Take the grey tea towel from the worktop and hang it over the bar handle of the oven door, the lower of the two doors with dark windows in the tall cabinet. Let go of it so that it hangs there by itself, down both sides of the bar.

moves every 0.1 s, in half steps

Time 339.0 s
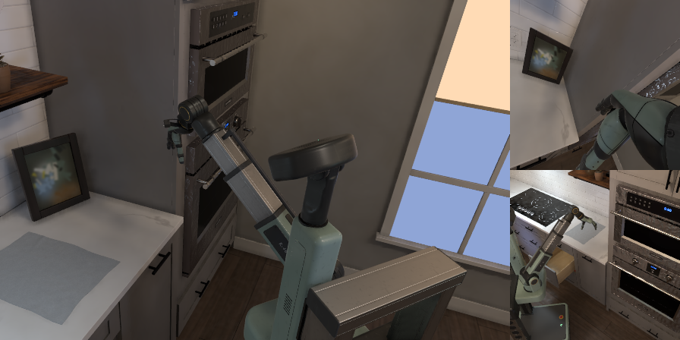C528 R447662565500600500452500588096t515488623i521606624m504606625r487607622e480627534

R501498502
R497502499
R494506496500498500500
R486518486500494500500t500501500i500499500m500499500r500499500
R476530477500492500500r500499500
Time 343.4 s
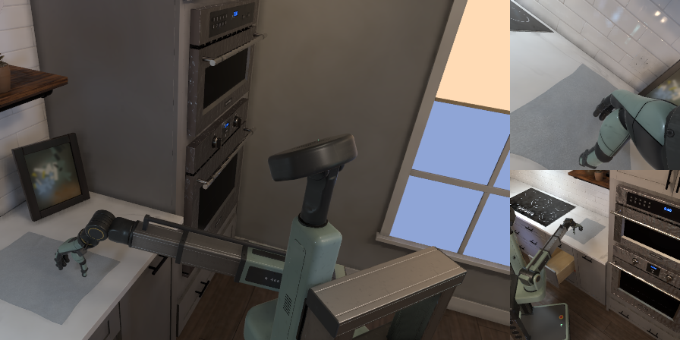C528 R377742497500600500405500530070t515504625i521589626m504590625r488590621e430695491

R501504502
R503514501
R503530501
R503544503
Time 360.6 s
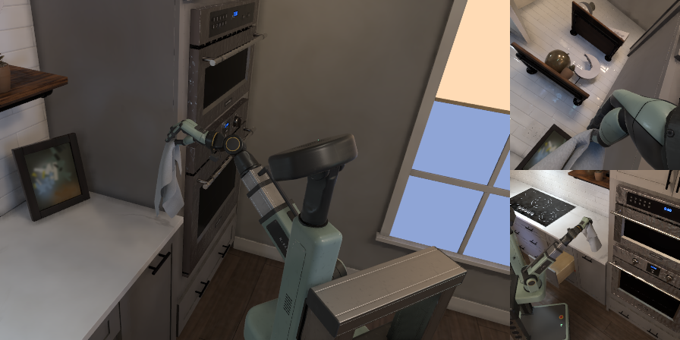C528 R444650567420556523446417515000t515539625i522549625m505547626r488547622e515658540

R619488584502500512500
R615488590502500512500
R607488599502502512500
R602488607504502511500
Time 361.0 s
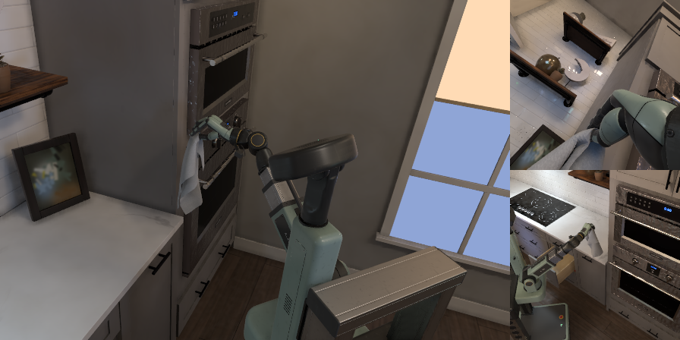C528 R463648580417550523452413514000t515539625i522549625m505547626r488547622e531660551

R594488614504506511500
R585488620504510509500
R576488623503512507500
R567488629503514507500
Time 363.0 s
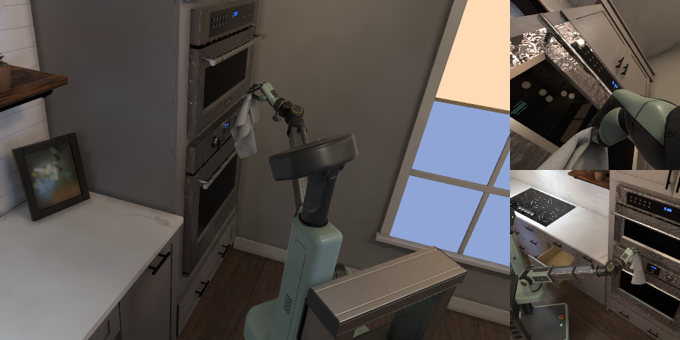C528 R508638686421530553475404516000t515539625i522549625m505547626r488547622e560658635

R499496588501510504500
R488496577
R473498570
R456500566
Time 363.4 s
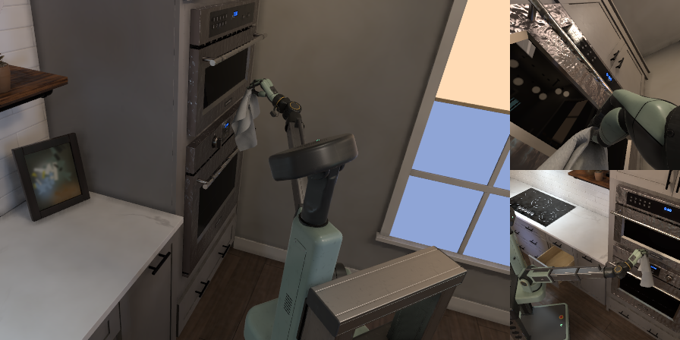C528 R507637700422528556477404516000t515539625i522549625m505547626r488547622e558658647

R441502558
R428502548
R423502539
R423502535
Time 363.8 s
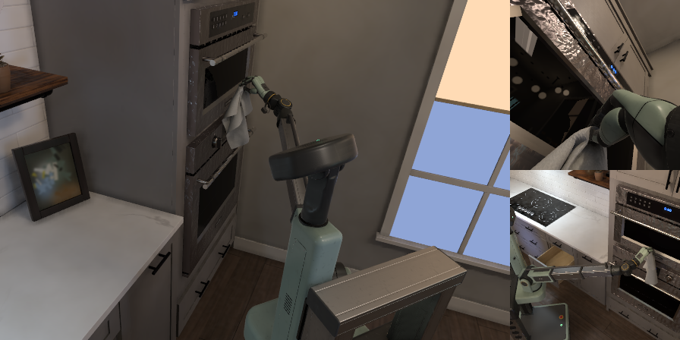C528 R497638709422528557477404517000t515539625i522549625m505547626r488547622e548658655

R434504529
R450502521
R469502514
R483500506
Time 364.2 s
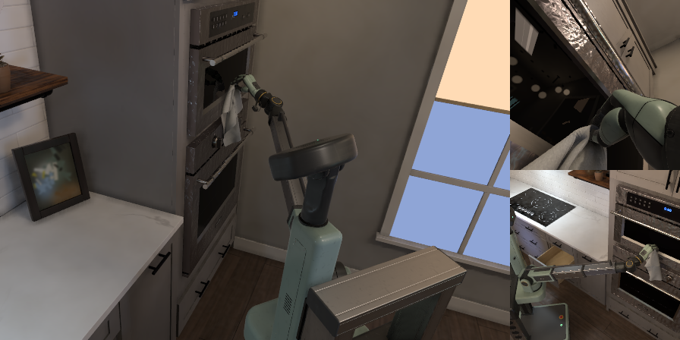C528 R488638713422528557477404516000t515539625i522549625m505547626r488547622e540658659

hold
hold
hold
hold
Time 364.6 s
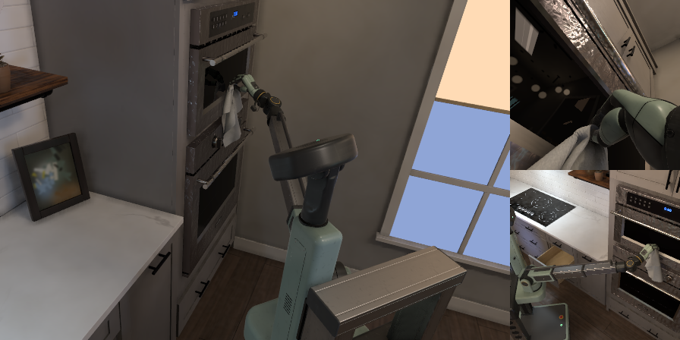C528 R487638713423528557477404516000t515539625i522549625m505547626r488547622e539658660

R500498500
R499498498
hold
hold
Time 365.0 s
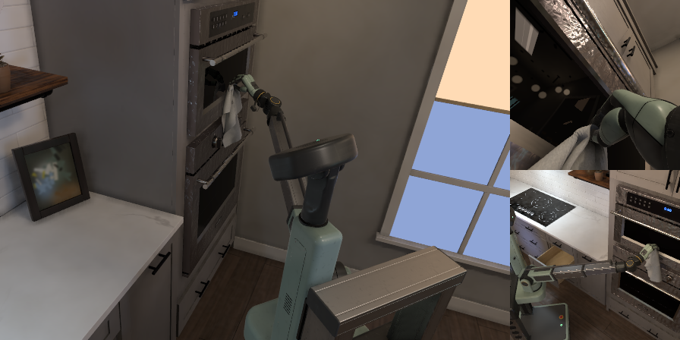C528 R487638713423528557477404516000t515539625i522549625m505547626r488547622e539658659

hold
hold
hold
hold
R499508498
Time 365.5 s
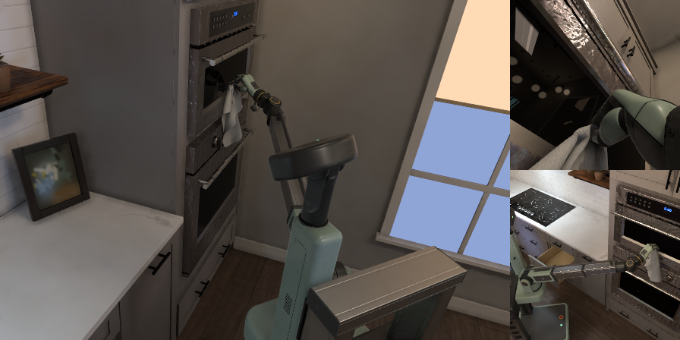C528 R487638713423528557477404516000t515539625i522549625m505547626r488547622e539658659

R499518498501498502500
R499540498501496502500
R499558498500492500500
R500572496500492500500
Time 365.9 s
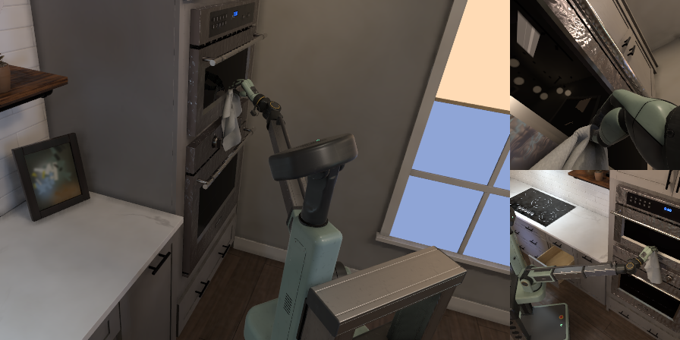C528 R487645713421527555477404516000t515539625i522549625m505547626r488547622e539663660

R500582494499490498500
R500588494497490497500
R500590496495492493500
R502594495493492488500
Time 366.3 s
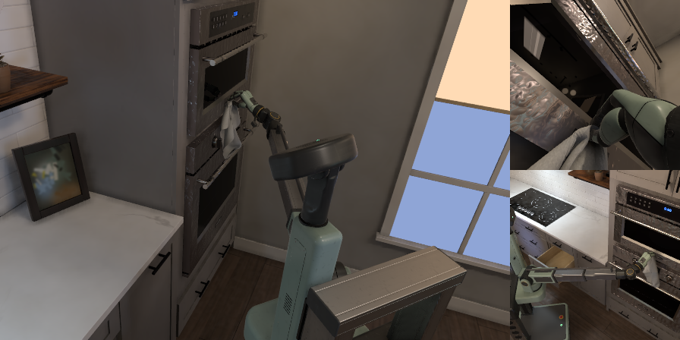C528 R487659712419530551475405516000t515539625i522549625m505547626r488547622e541675661

R504594494489492483500
R504590494489492481500
R505582496489494483500
R503562497493496486500
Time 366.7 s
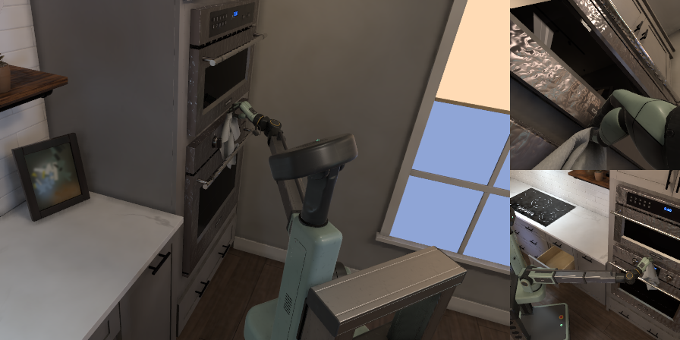C528 R487674710421540545465408520000t515539625i522549625m505547626r488547622e543683661

R502544499
R502524499496498495500
hold
hold
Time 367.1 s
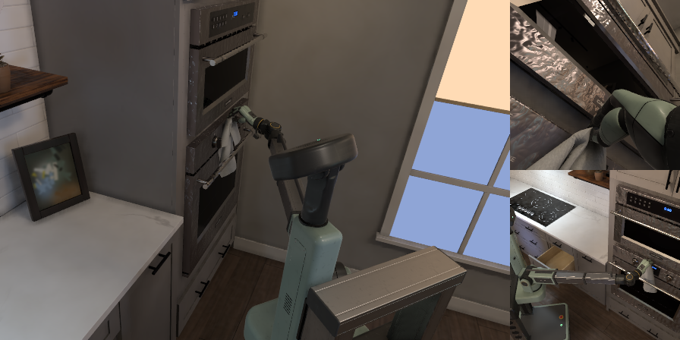C528 R487679710421543544462410522000t515539625i522549625m505547626r488547622e544686661

hold
hold
hold
hold
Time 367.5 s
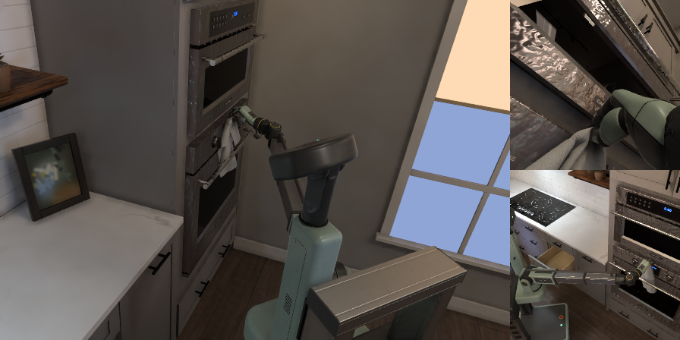C528 R488679710421544544462410522000t515539625i522549625m505547626r488547622e544686661

hold
hold
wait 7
R502506499499500496500
R504514499498498494500
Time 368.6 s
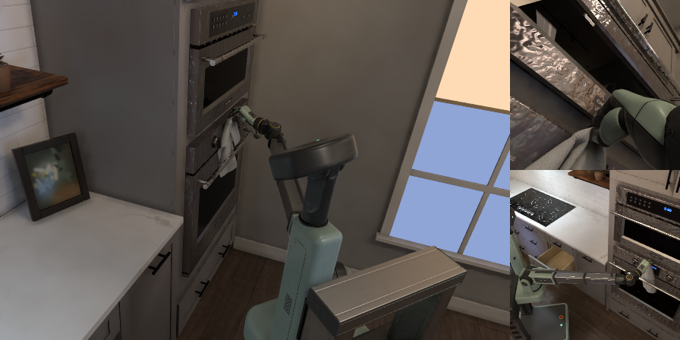C528 R488679710421544543462410522000t515539625i522549625m505547626r488547622e544686661

R508530499495496487500
R510546498491494482500
R515566499488490474500
R518580497486488469500
